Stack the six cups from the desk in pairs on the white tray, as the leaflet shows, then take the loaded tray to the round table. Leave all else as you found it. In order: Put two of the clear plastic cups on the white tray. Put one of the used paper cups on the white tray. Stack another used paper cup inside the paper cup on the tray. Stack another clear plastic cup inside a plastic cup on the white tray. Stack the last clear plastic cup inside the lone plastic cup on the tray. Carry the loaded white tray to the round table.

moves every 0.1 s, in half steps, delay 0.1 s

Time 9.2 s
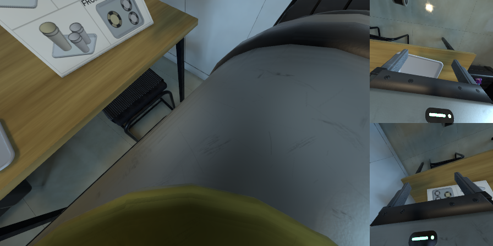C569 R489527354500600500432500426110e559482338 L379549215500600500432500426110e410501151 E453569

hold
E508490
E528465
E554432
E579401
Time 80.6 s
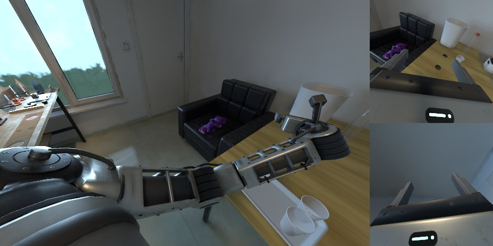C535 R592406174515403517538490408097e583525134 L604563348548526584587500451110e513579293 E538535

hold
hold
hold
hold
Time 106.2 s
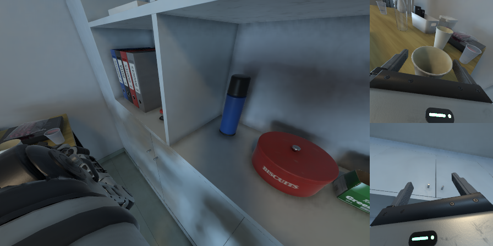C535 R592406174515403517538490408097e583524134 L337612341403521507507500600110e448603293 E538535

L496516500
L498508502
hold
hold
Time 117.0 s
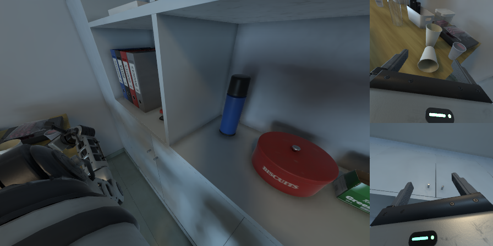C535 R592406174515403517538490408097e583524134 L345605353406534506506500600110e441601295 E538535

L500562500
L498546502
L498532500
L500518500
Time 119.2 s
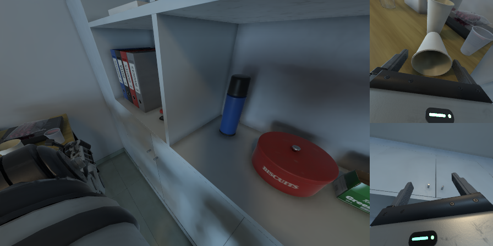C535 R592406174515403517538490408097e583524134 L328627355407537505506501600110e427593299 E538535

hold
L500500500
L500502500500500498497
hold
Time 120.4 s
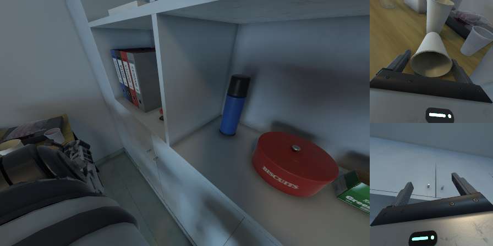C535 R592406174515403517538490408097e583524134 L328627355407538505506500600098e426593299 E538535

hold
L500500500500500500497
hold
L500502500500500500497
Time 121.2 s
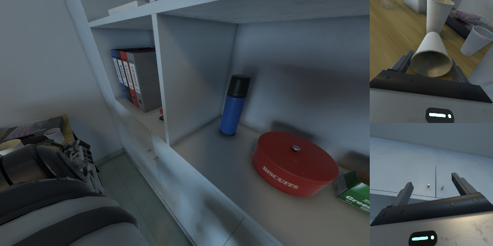C535 R592406174515403517538490408097e583524134 L328627355407537505506500600086e426593299 E538535

hold
L500500500500500500497
hold
hold
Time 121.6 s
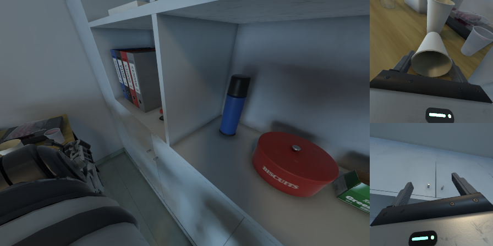C535 R592406174515403517538490408097e583524134 L328627355407537505505500600081e426593299 E538535

hold
hold
L500500500500500500497
L500500500500500500496
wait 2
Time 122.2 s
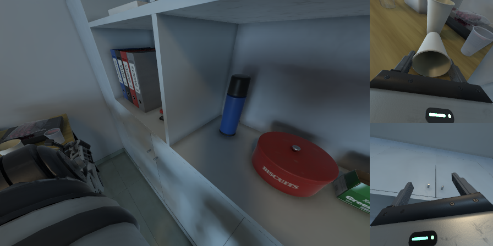C535 R592406174515403517538490408097e583524134 L328627355407537505505500600077e426593299 E538535

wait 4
L500500500500500500497
L502496500500500500496
L502488500500500500509
L502480500500500500497
L502472500e512506502
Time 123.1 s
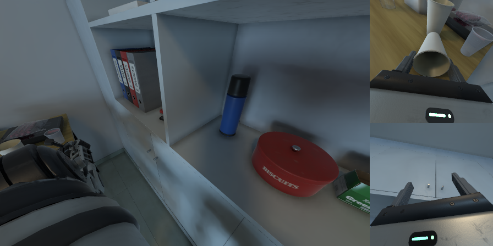C535 R592406174515403517538490408097e583524134 L328625355407537505505500600076e427593299 E538535

L500462500
L498454498
L498450498
L500448500
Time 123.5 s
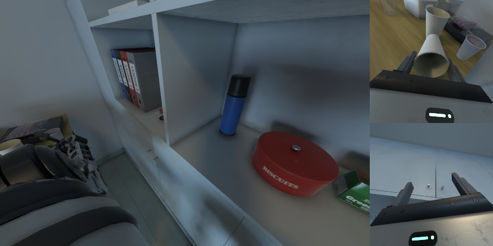C535 R592406174515403517538490408097e583524134 L328616355407537505505500600073e429594300 E538535

L498444502
L498444500
L498448500502500500500
L498456500
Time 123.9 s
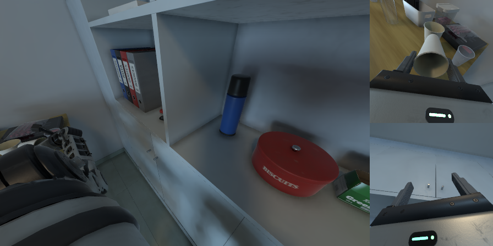C535 R592406174515403517538490408097e583524134 L328604355407538505505500600072e428593301 E538535

L498464498e502494510
L500474498
L500484500
L500494500
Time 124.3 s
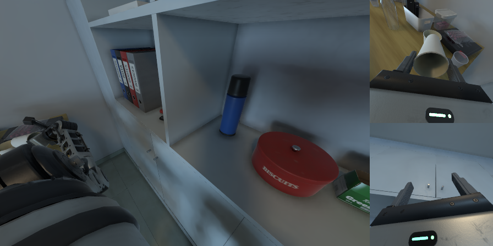C535 R592406174515403517538490408097e583524134 L328597355407538505505500600072e428592302 E538535

hold
hold
hold
hold
L496490500
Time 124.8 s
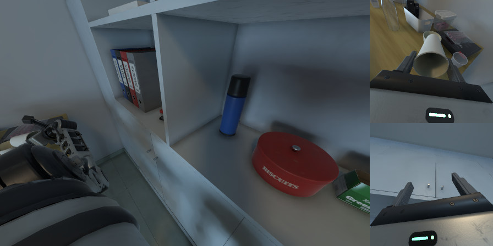C535 R592406174515403517538490408097e583524134 L328596355407538505505500600072e428592302 E538535

L492480502
L488468502500502498500
L484458502
L480444504500502498500
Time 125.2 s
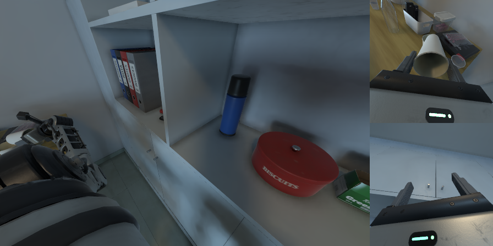C535 R592406174515403517538490408097e583524134 L325590355408538506506500600072e426590304 E538535

L478436504500502496500
L476434504
L476434504498502498500
L476436504498502498500
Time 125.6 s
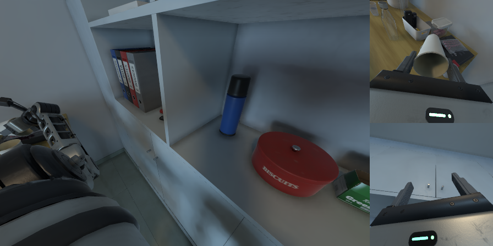C535 R592406174515403517538490408097e583524134 L320575356409540507508500600072e419582308 E538535

L474436504500502496500
L474436504
L476434502500502498500
L476434504500502496500
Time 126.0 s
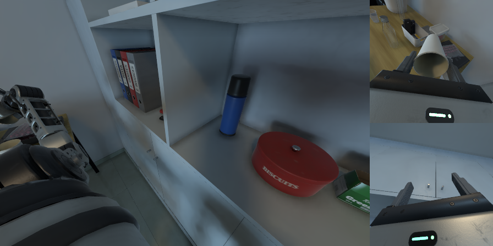C535 R592406174515403517538490408097e583524134 L315561357410542508509500600072e413572311 E538535

L476434506500502496500
L476434508500502498500
L476436508500502498500
L476434506500502498500
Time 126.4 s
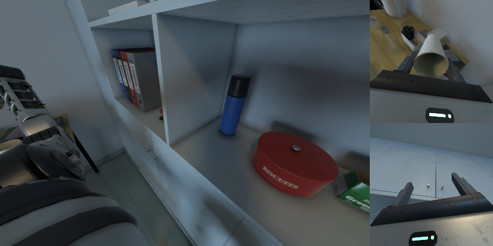C535 R592406174515403517538490408097e583524134 L309547358411545509510500599072e406558314 E538535

L476434504500502498500
L478444504500502498500
L482456504500502498500
L488466504
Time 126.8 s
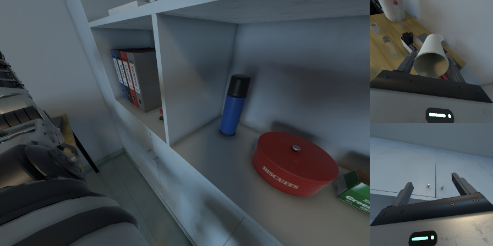C535 R592406174515403517538490408097e583524134 L304534359412546510511500599072e402543314 E538535

L492474502
L496486500
L498496500
hold
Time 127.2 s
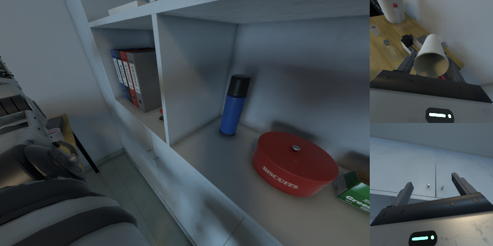C535 R592406174515403517538490408097e583524134 L303531359412547510512500599072e401538313 E538535

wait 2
B497500500
B494500500
L498500498500500498500 B490500500
B486500500
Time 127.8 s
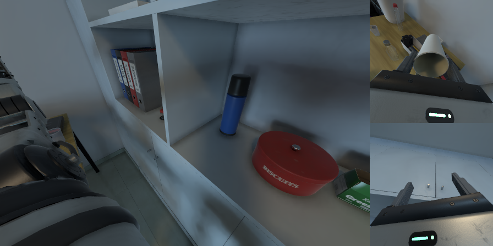C535 R592406174515403517538490408097e582524133 L303531359412547510512500599072e401538313 E538535

B481500500
B477500500
B474500500
B471500500
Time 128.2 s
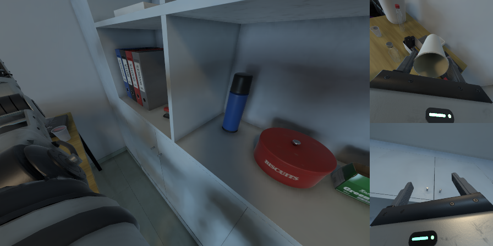C535 R592406174515403517538490408097e582524133 L303531359412547510512500599072e400538312 E538535

B467500500
B463500500
B459500500
B455500500
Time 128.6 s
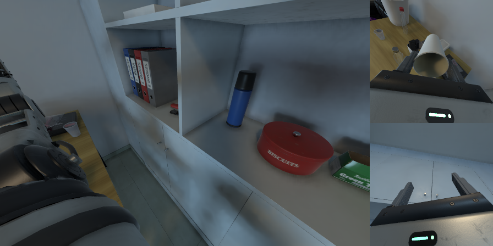C535 R592406174515403517538490408097e581524132 L303531359412547510512500599072e399538311 E538535

B452500500
B450500500
B447500500
B444500500
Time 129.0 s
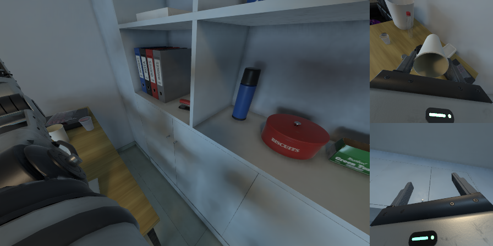C535 R592406174515403517538490408097e581524131 L303531359412547510512500599072e399538311 E538535

B441500500
B439500499
B437500499
B435500500
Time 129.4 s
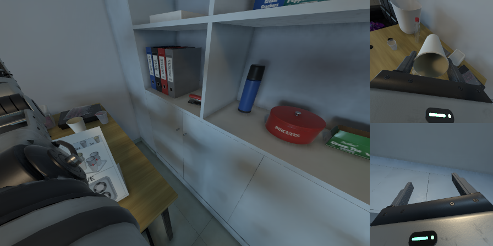C535 R592406174515403517538490408097e581524131 L303531359412547510512500599072e399538310 E538535

B432500500
B431500500
B430500500
B429500500
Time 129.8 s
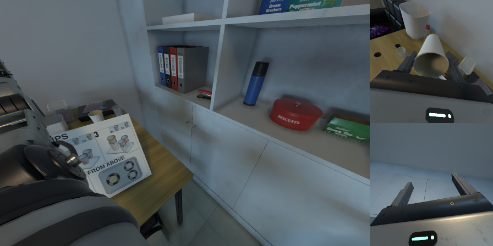C535 R592406174515403517538490408097e580524131 L303531359412547510512500599072e399538310 E538535

B427500500
B427500500
B426500500
B426500500
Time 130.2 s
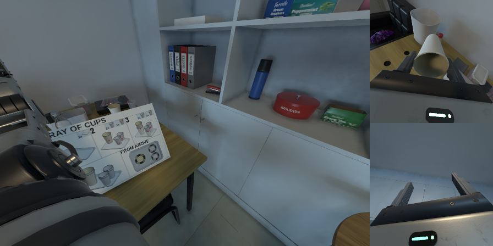C535 R592406174515403517538490408097e580524131 L303531359412547510512500599072e399538310 E538535

B426500500
B427500500
B427500500
B427500500
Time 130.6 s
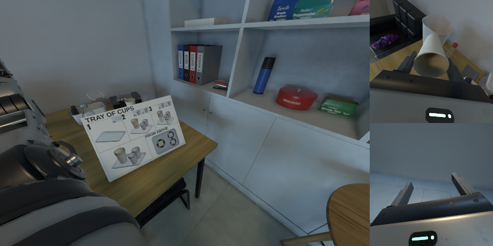C535 R592406174515403517538490408097e580524131 L303531359412547510512500599072e399538310 E538535

B428500500
B429500500
B431500499
B432500499
